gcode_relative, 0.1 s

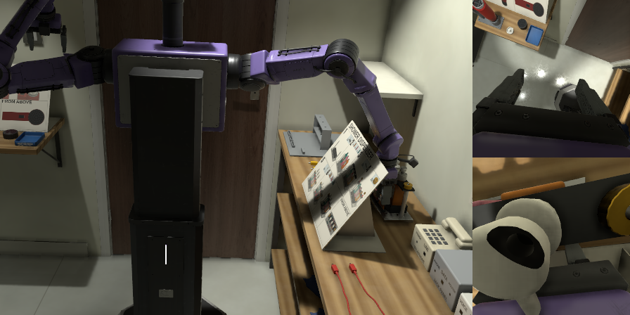R -6 -715 56, 1 -10 -99, -100 -4 -1, 43. L 257 449 453, 41 14 -90, 19 -98 -7, 94. Base. Camera -1435 -149 828, 91 -4 -41, -2 -100 5

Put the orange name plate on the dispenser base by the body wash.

T1 G91 G1 X0.0 Y0.1 Z-2.6 A0.0 B0.0 C0.0 S32.9
